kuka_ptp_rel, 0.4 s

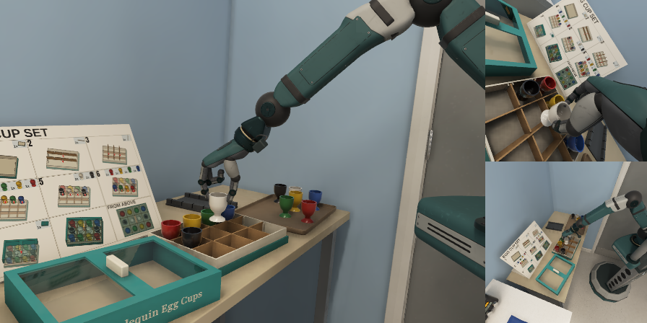R joints -62 36 98 8 -10, 342 556 127, 10 -3 -99, 34 94 0, 23, tips 15 20 124, 15 71 125, 7 45 64. Torso joints 618. Base. Camera -521 615 354, 98 -13 -16, -12 -99 6

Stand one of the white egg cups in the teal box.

PTP_REL {A1 -1.26, A2 0.15, A3 -0.35, A4 0.19, A5 0.30}
GRIP(7.4)
